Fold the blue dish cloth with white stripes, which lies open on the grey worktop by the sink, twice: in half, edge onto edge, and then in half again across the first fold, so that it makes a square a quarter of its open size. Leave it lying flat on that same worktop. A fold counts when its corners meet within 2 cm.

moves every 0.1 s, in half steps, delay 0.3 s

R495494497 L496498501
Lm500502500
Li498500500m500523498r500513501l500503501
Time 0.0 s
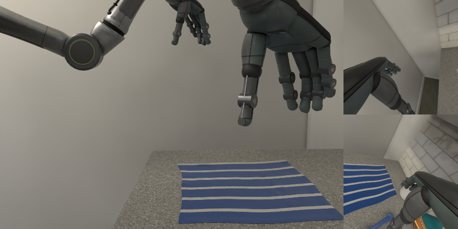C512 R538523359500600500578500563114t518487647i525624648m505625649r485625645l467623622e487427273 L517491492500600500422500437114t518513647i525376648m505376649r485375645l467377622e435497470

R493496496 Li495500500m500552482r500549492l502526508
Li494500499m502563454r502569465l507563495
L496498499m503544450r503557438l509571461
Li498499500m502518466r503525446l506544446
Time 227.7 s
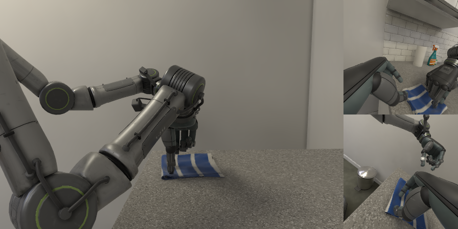C512 R497572432493600503499497600016t518532648i518579649m507551589r488548578l475547571e453554348 L509549474508565424404526513015t518468648i518421649m508448588r488452579l475454571e404531487

R490498501
R490498501
R490498501
R490498501
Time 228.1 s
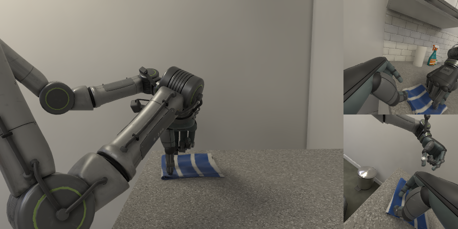C512 R496572432493600503499497600016t518532648i518579649m507551589r488548578l475547571e452554349 L509549474508565424404526513015t518468648i518421649m508448588r488452579l475454571e404531487

R490498501
R490498501
R490498501
R490498501
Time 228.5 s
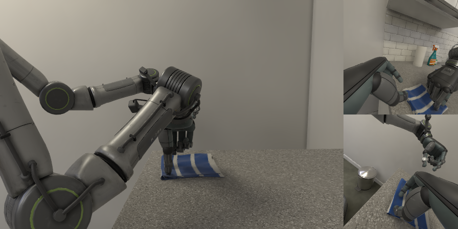C512 R494572432493600503499497600016t518532648i518579649m507551589r488548578l475547571e451555349 L509549474508565424404526513015t518468648i518421649m508448588r488452579l475454571e404531487

R492498500
hold
hold
hold
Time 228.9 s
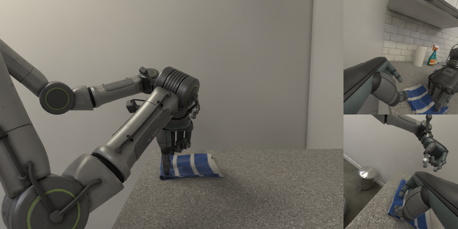C512 R493572432493600503499497600016t518532648i518579649m507551589r488548578l475547571e450555350 L509549474508565424404526513015t518468648i518421649m508448588r488452579l475454571e404531487

R496486501
R497476503
R498470509498500499500
R500472516494502500500
R501478535487504499500
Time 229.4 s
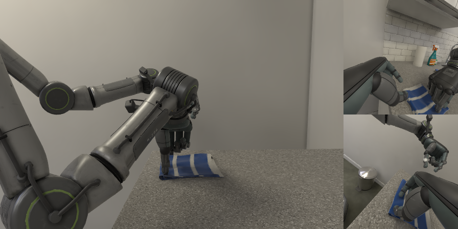C512 R493571432493600503499497600016t518532648i518579649m507551589r488548578l475547571e450555350 L509549474508565424404526513015t518468648i518421649m508448588r488452579l475454571e404531487

R504482555481508499500
R503488567477510498500
R502490572475510498500
R501492566477508498500
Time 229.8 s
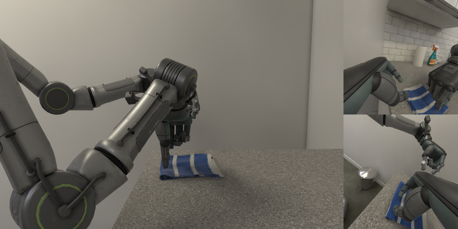C512 R493567435493600499500501600016t518532648i518579649m507551589r488548578l475547571e452554358 L509549474508565424404526513015t518468648i518421649m508448588r488452579l475454571e404531487

R500496554481506499500
R499504535487504497500
R497514519
R498518509
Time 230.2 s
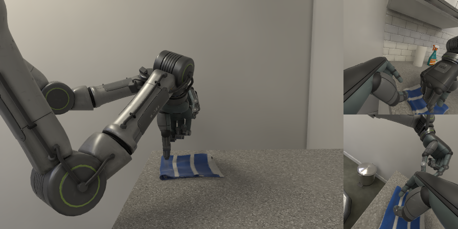C512 R494566445493599486506514599016t518532648i518579649m507551589r488548578l475547571e451552377 L509549474508565424404526513015t518468648i518421649m508448588r488452579l475454571e404531487

R497518503
R498514501
R496510501
R494506500
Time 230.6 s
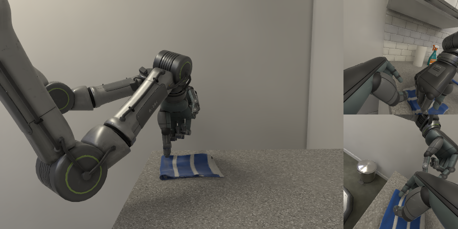C512 R494568449493598482507519598016t518532648i518579649m507551589r488548578l475547571e449552381 L509549474508565424404526513015t518468648i518421649m508448588r488452579l475454571e404531487

hold
R491500498
R492498500
R492498500
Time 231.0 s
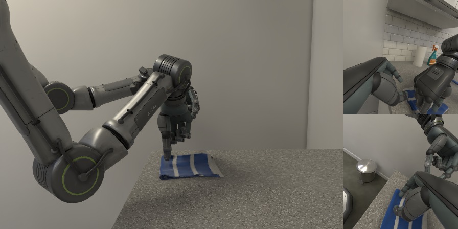C512 R494571449494598482507519598016t518532648i518579649m507551589r488548578l475547571e448552380 L509549474508565424404526513015t518468648i518421649m508448588r488452579l475454571e404531487

R492498500
R491500498
R489498499
R489498499
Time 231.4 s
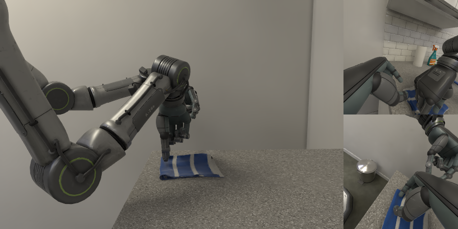C512 R493571449494598482507518598016t518532648i518579649m507551589r488548578l475547571e447552381 L509549474508565424404526513015t518468648i518421649m508448588r488452579l475454571e404531487

R490498501
hold
hold
hold
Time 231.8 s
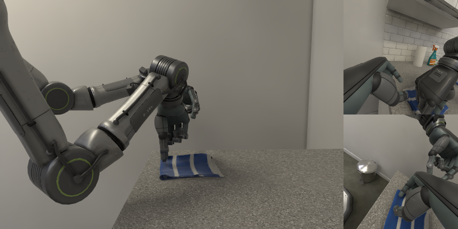C512 R492571449494598482507518598016t518532648i518579649m507551589r488548578l475547571e445553381 L509549474508565424404526513015t518468648i518421649m508448588r488452579l475454571e404531487

R498498499
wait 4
R496500499
hold
R494500500
R492498500
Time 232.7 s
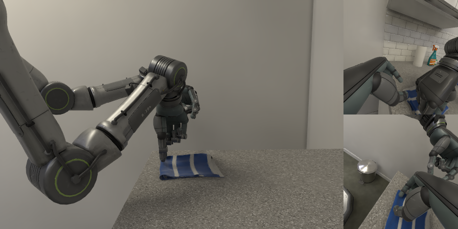C512 R492571449494598482507518598016t518532648i518579649m507551589r488548578l475547571e445553381 L509549474508565424404526513015t518468648i518421649m508448588r488452579l475454571e404531487

R492498500
R491498498
R491498498
R491498498
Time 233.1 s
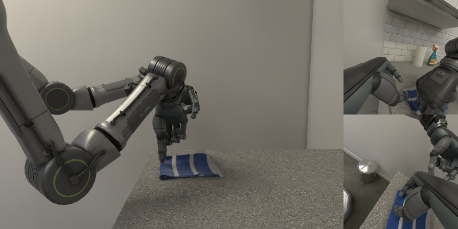C512 R491571449494598482507518598016t518532648i518579649m507551589r488548578l475547571e444553381 L509549474508565424404526513015t518468648i518421649m508448588r488452579l475454571e404531487

R492498500
hold
hold
hold
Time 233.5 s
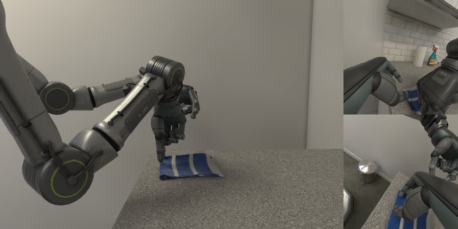C512 R490571449494598482507518598016t518532648i518579649m507551589r488548578l475547571e443553382 L509549474508565424404526513015t518468648i518421649m508448588r488452579l475454571e404531487

R498492501
R502486499
R508486500
R515492500
R513502501
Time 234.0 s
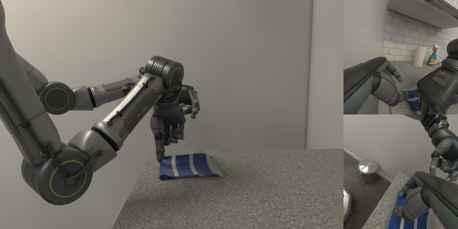C512 R489571449494598482507518598016t518532648i518579649m507551589r488548578l475547571e443553382 L509549474508565424404526513015t518468648i518421649m508448588r488452579l475454571e404531487

R506508500
R500508500
R496506499
R494502500
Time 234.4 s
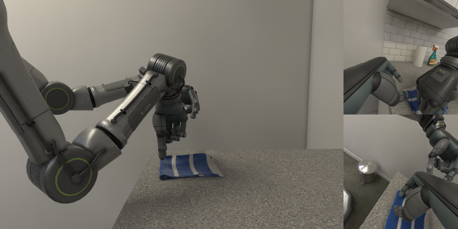C512 R492570449494598482507519598016t518532648i518579649m507551589r488548578l475547571e445552381 L509549474508565424404526513015t518468648i518421649m508448588r488452579l475454571e404531487

R492500500
R492500500
R491500498
R491498498
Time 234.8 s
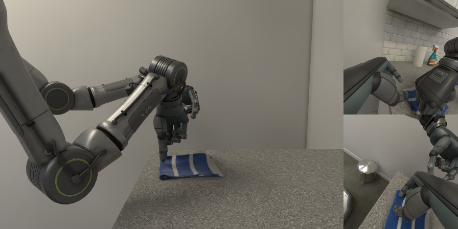C512 R491571449494598482507518598016t518532648i518579649m507551589r488548578l475547571e445553381 L509549474508565424404526513015t518468648i518421649m508448588r488452579l475454571e404531487

R491498498
R491498498
R492498500
hold
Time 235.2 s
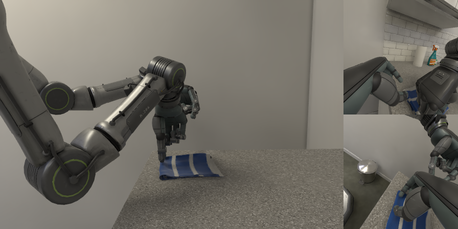C512 R490571449494598482507518598016t518532648i518579649m507551589r488548578l475547571e443553382 L509549474508565424404526513015t518468648i518421649m508448588r488452579l475454571e404531487

hold
R496498499
hold
hold
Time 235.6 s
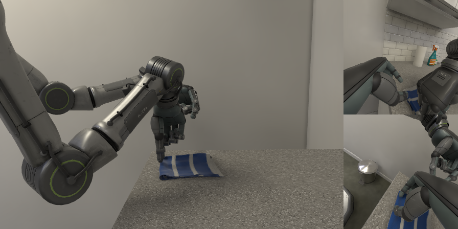C512 R490571449494598482507518598016t518532648i518579649m507551589r488548578l475547571e442553382 L509549474508565424404526513015t518468648i518421649m508448588r488452579l475454571e404531487

hold
R500490500
R502484499
R508486500
R515492500
R512502499
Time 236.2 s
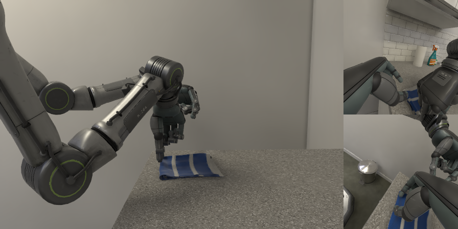C512 R490570449494598482507518598016t518532648i518579649m507551589r488548578l475547571e443553382 L509549474508565424404526513015t518468648i518421649m508448588r488452579l475454571e404531487

R508508500
R502510499
R496508499
hold
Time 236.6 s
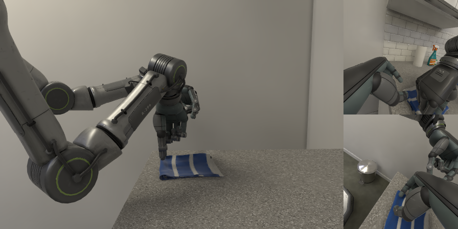C512 R492570449494598482507519598016t518532648i518579649m507551589r488548578l475547571e445552382 L509549474508565424404526513015t518468648i518421649m508448588r488452579l475454571e404531487

R491502498
R491500498
R489500499
hold
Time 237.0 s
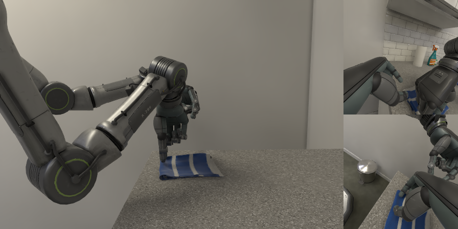C512 R491571449494598482507518598016t518532648i518579649m507551589r488548578l475547571e444553381 L509549474508565424404526513015t518468648i518421649m508448588r488452579l475454571e404531487

R492498500
R492498500
R492498500
R492498500
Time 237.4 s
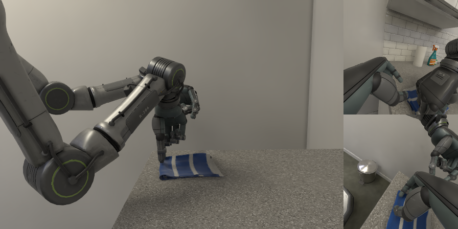C512 R490571449494598482507518598016t518532648i518579649m507551589r488548578l475547571e443553381 L509549474508565424404526513015t518468648i518421649m508448588r488452579l475454571e404531487

hold
hold
R498498499
hold
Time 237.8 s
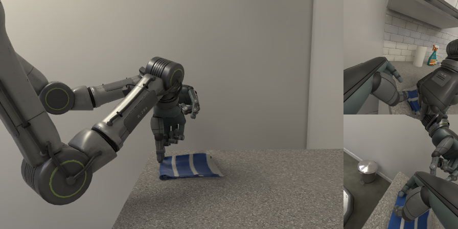C512 R489571449494598482507518598016t518532648i518579649m507551589r488548578l475547571e442553382 L509549474508565424404526513015t518468648i518421649m508448588r488452579l475454571e404531487

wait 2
R498490501
R500484500
R508484500
R515490500
R514498498
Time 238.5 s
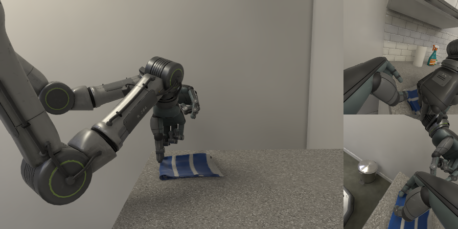C512 R489571449494598482507518598016t518532648i518579649m507551589r488548578l475547571e442553382 L509549474508565424404526513015t518468648i518421649m508448588r488452579l475454571e404531487

R510506499
R504510499
R500510500
R496508499
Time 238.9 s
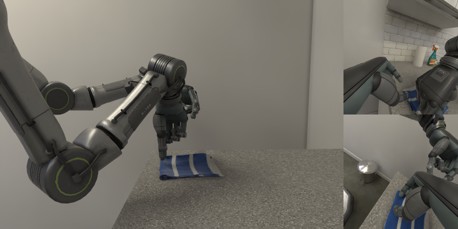C512 R492570449494598482507519598016t518532648i518579649m507551589r488548578l475547571e445552381 L509549474508565424404526513015t518468648i518421649m508448588r488452579l475454571e404531487

R494504500
R491502498
R489500499
R489500499
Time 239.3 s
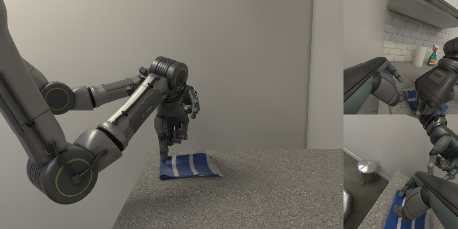C512 R492572449494598482507518598016t518532648i518579649m507551589r488548578l475547571e445553381 L509549474508565424404526513015t518468648i518421649m508448588r488452579l475454571e404531487

R489498499
R490498501
R492498500
R494498500
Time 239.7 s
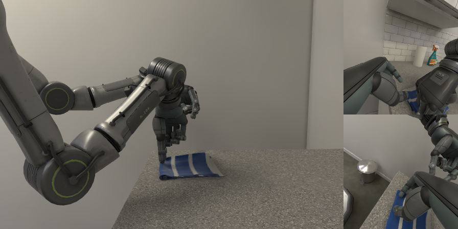C512 R491572449494598482507518598016t518532648i518579649m507551589r488548578l475547571e443553381 L509549474508565424404526513015t518468648i518421649m508448588r488452579l475454571e404531487

hold
hold
R496484499
R498470499
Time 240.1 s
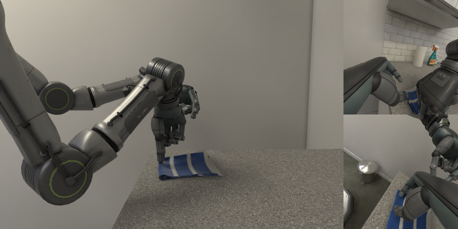C512 R490572449494598482507518598016t518532648i518579649m507551589r488548578l475547571e442553382 L509549474508565424404526513015t518468648i518421649m508448588r488452579l475454571e404531487

R498456499
R501454496501502498500
R502458483502502491500
R506462469504502484500
R510468452506502476500
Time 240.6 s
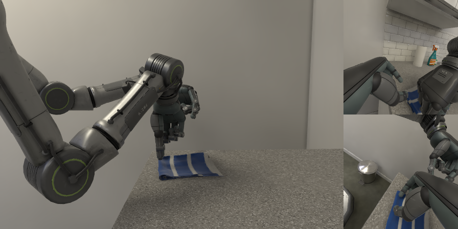C512 R490568449494598482507518598016t518532648i518579649m507551589r488548578l475547571e444552383 L509549474508565424404526513015t518468648i518421649m508448588r488452579l475454571e404531487

R513474441508502469500
R514480434509502464500
R515482432509504463500
R515484432509504463500
